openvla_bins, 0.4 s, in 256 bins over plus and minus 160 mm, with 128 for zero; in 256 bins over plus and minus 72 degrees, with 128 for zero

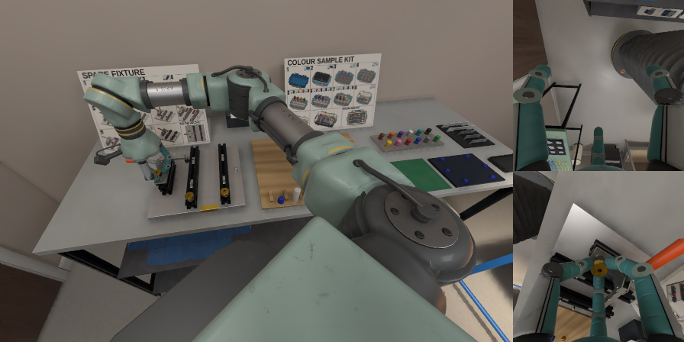R -294 5 576, 0 66 76, -21 -74 64, 19, tips 0 -17 145, 16 10 146, -14 9 146. L -436 221 108, 0 66 75, 73 -51 45, 142, tips 0 82 147, 71 -41 147, -71 -41 147. Base. Head -43 49. Camera 551, 0 -66 -75

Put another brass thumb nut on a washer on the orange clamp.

129 131 131 128 128 128 7 128 127 129 128 128 128 128 128 128 128 128 128 128 128 128 255 128 128 128 128 128 128 128 128 128 128 128 128 128 128
